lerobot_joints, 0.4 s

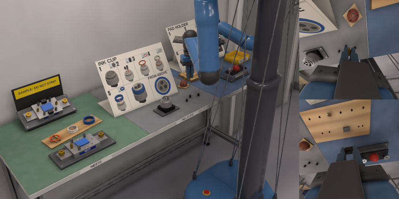R joints -15 -12 124 0 -112 17, 341 -145 117, 0 -1 -100, -2 -100 1, 25. L joints -28 -21 131 0 -110 3, 270 114 117, 0 0 -100, -43 -90 0, 10. Torso joints 834. Base. Camera -968 1339 968, 69 -52 -50, -63 -78 -5
{"right_j1.pos": -15.5, "right_j2.pos": -11.9, "right_j3.pos": 124.1, "right_j4.pos": -0.5, "right_j5.pos": -112.1, "right_j6.pos": 16.7, "right_grip.pos": 26, "left_j1.pos": -28.4, "left_j2.pos": -21.2, "left_j3.pos": 131.3, "left_j4.pos": -0.1, "left_j5.pos": -109.9, "left_j6.pos": 3.0, "left_grip.pos": 11, "t1.pos": 833.6, "forward.pos": 0.0, "left.pos": 0.0, "turn_left.pos": 0.0}

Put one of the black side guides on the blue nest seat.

{"right_j1.pos": -28.3, "right_j2.pos": -15.0, "right_j3.pos": 126.7, "right_j4.pos": 0.2, "right_j5.pos": -111.8, "right_j6.pos": 28.7, "right_grip.pos": 0, "left_j1.pos": -32.4, "left_j2.pos": -20.6, "left_j3.pos": 130.8, "left_j4.pos": -0.1, "left_j5.pos": -110.0, "left_j6.pos": 2.5, "left_grip.pos": 0, "t1.pos": 833.6, "forward.pos": -0.1, "left.pos": 0.1, "turn_left.pos": 0.0}
